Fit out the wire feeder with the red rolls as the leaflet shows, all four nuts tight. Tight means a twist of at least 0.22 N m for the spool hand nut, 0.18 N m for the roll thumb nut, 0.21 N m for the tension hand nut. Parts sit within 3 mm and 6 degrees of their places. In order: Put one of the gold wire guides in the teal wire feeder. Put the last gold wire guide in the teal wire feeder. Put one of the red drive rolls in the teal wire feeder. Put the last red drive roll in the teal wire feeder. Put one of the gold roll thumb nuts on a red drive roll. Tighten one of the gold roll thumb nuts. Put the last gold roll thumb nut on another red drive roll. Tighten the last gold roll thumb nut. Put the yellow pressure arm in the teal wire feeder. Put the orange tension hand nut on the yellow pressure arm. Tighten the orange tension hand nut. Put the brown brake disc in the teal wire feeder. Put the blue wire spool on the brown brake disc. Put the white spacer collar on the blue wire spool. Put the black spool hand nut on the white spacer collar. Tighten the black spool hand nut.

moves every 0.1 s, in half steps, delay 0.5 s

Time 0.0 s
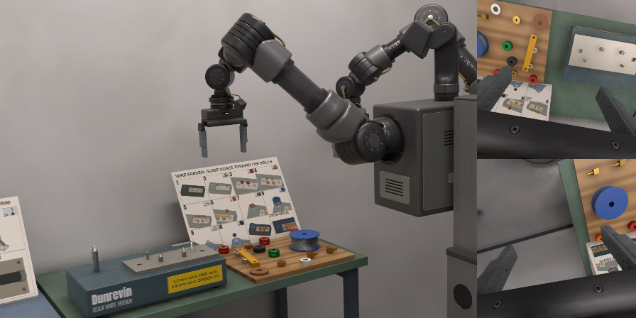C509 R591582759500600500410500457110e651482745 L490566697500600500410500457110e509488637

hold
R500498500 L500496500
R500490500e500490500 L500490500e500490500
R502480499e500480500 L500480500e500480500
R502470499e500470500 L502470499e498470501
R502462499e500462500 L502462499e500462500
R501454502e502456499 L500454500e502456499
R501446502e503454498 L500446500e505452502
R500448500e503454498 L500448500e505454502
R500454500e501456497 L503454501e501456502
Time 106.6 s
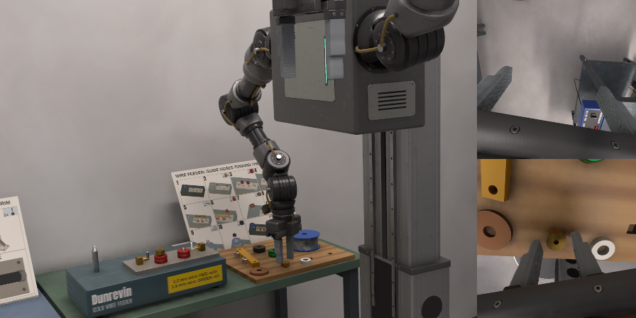C509 R530651705500600500570500572038e502538747 L525504464500600500541500409110e586426482

hold
hold
hold
hold
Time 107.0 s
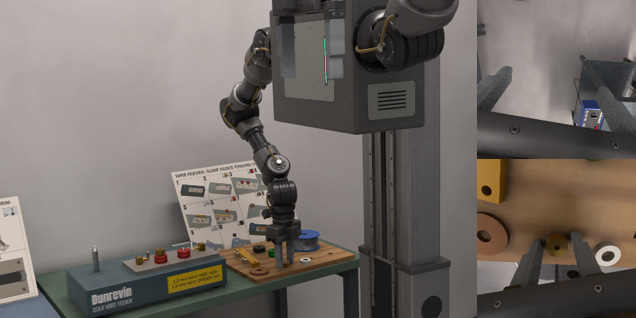C509 R530653705500600500569500572038e502539746 L525504464500600500541500409110e586426482

hold
hold
hold
R492482502500494500500
R481464506500486500500
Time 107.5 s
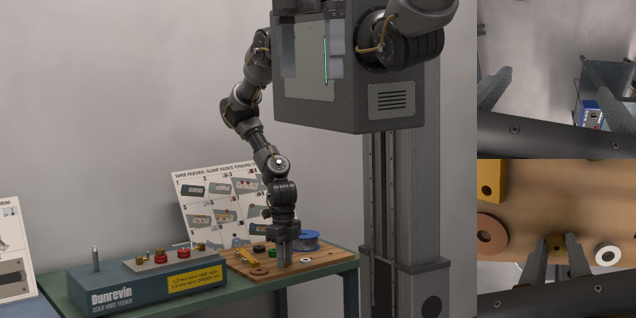C509 R530653705500600500569500572025e502539746 L525504464500600500541500409110e586426482

R457454510500472500500
R436452513500458500500
R415450511500444500500
R404448508500432500500
R400452501499426498500
R399454495499424498500
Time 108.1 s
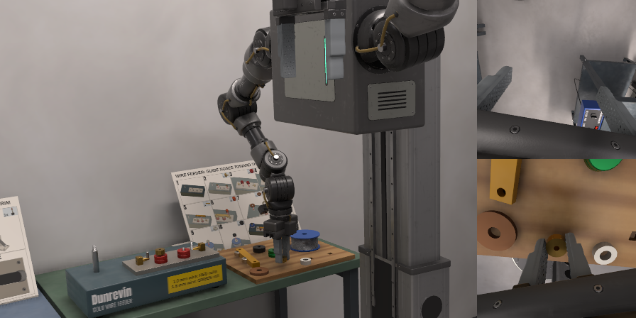C509 R527648706500600500564500577025e500536748 L525504464500600500541500409110e586426482

R401458486500424500500
R405460477500426500500
R409464468500426500500
R414468461500426500500
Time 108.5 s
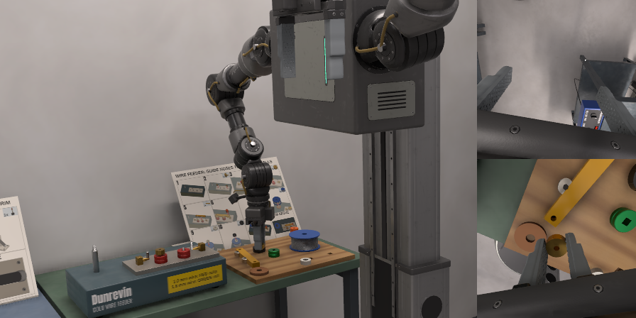C509 R509638707500600500526500596025e492523750 L525504464500600500541500409110e586426482

R417472450502424499500
R418474443502424499500
R423476435500426500500e451530456
R429482430500428500500
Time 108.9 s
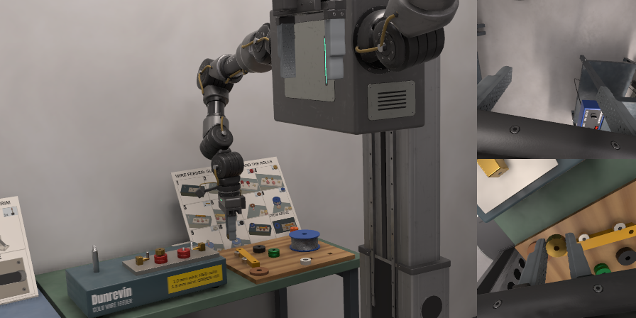C509 R489629704500600500472500596025e485513750 L525504464500600500541500409110e586426482

R440490433501438502500
R454498441500450500500
R470508457500466500500
R481514474500480500500
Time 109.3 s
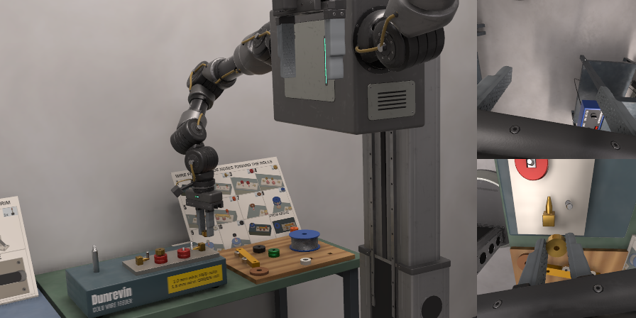C509 R471623693500600500426500567025e478516746 L525504464500600500541500409110e586426482

R493510488
hold
hold
R501500502500500500500
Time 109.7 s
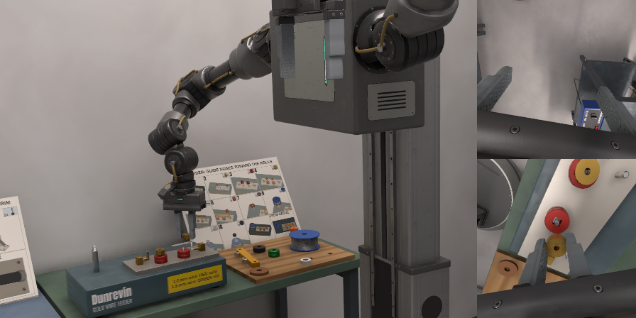C509 R459621680500600500405500531025e469523736 L525504464500600500541500409110e586426482

hold
hold
R500502500
R499508498
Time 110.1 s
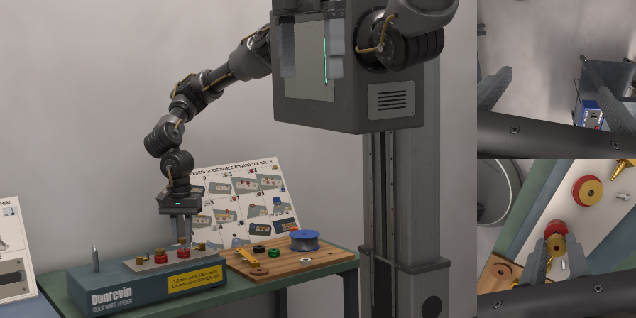C509 R458623678500600500403500525025e466526732 L525504464500600500541500409110e586426482

R501512497
R500512500
R500510500
R500510500
R500512500
R500512500
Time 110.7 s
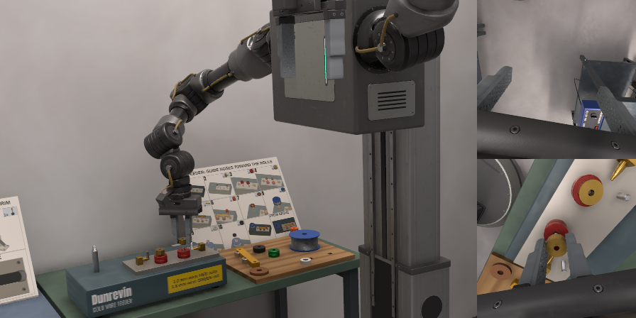C509 R458624678500600500403500525025e466526732 L525504464500600500541500409110e586426482

R500500500
hold
hold
hold
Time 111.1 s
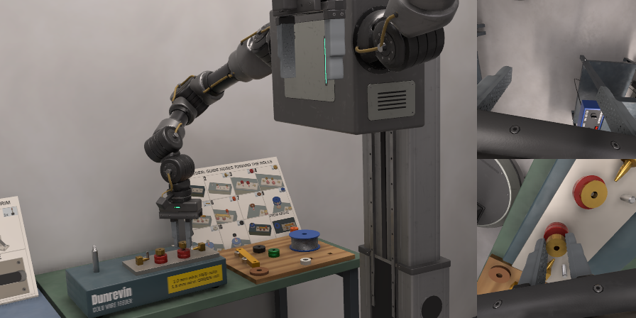C509 R458626678500600500403500525025e467527731 L525504464500600500541500409110e586426482

hold
hold
R500500500500546500500
R500500500500594500500
